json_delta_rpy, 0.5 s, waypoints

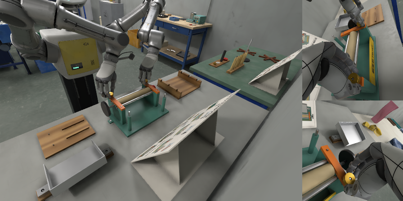R 538 -41 134, 0 0 -100, 46 -89 0, 23, tips 15 29 135, 26 69 136, 7 67 136, -11 44 71. L 539 178 131, -1 1 -100, -47 88 1, 22, tips 15 -29 134, 25 -66 134, 6 -68 136, -11 -44 68. Base. Camera 1074 -296 554, -55 56 -62, 67 74 7

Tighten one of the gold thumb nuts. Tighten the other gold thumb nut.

{"right": {"position": {"x": 1.1, "y": 2.0, "z": -1.4}, "rotation": {"roll": -0.4, "pitch": 0.0, "yaw": -55.9}, "grip": 0.06, "thumb": {"thumb_x": 1.4, "thumb_y": 19.4, "thumb_z": -6.0}, "index": {"index_x": -1.7, "index_y": -12.0, "index_z": -4.0}, "middle": {"middle_x": 0.1, "middle_y": -7.9, "middle_z": -4.3}, "ring": {"ring_x": 0.0, "ring_y": 0.0, "ring_z": -5.3}}, "left": {"position": {"x": 0.0, "y": 0.0, "z": -0.5}, "rotation": {"roll": -0.1, "pitch": -0.4, "yaw": -56.2}, "grip": 0.06, "thumb": {"thumb_x": 2.0, "thumb_y": -20.9, "thumb_z": -6.0}, "index": {"index_x": -1.0, "index_y": 3.9, "index_z": -0.9}, "middle": {"middle_x": -0.3, "middle_y": 12.3, "middle_z": -4.4}, "ring": {"ring_x": 0.0, "ring_y": -1.2, "ring_z": -6.0}}, "base": {"forward": 0.0, "left": -0.1, "turn_left": 0.0}}
